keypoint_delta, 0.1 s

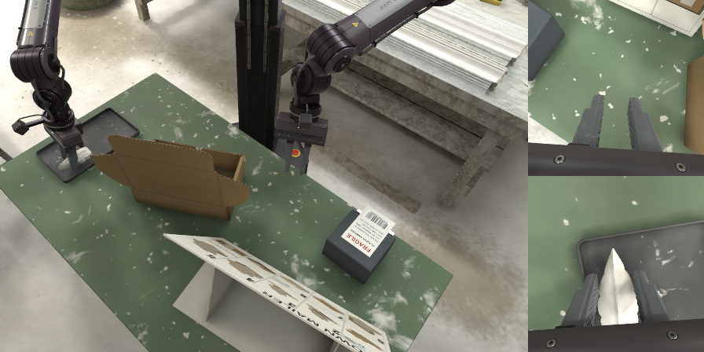R -498 834 663, -14 98 -13, -70 0 71, 35. L 91 719 558, -9 90 -43, -98 0 21, 24. Base. Camera 1690, 2 80 59, 100 -3 0

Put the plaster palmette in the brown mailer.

R516462497496500506506500492 L500499501
